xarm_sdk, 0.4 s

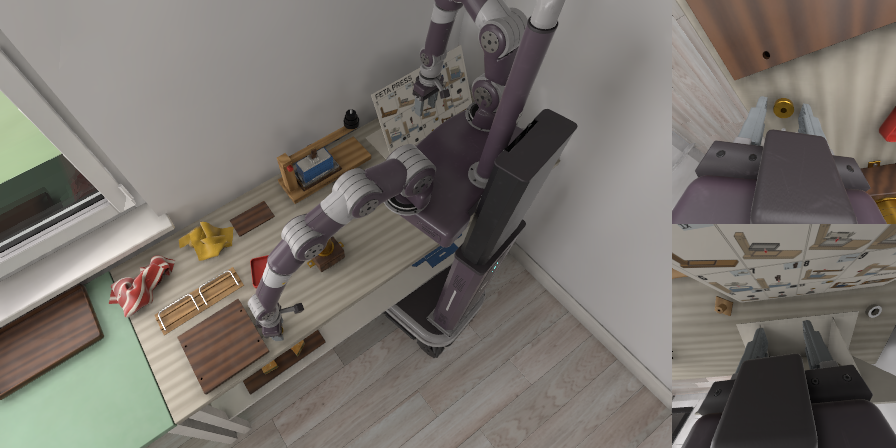R 302 -220 231, 0 0 -100, -13 -99 0, 52. L 168 655 22, 0 0 -100, 75 -66 0, 47. Base. Camera -304 738 1345, 39 -32 -86, -71 -70 -7
right.set_servo_cartesian([301.6, -220.3, 231.2, -180.0, -0.2, -7.6])
right.set_gripper_position(470)
left.set_servo_cartesian([167.6, 654.8, 21.6, -179.9, 0.3, 48.8])
left.set_gripper_position(424)
base.move(0.0, 0.0, 0.0)

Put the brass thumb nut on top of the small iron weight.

right.set_servo_cartesian([301.5, -220.6, 231.0, -180.0, -0.2, -7.6])
left.set_servo_cartesian([166.9, 654.7, 18.0, -180.1, 0.1, 48.8])
base.move(-0.1, 0.0, 0.0)
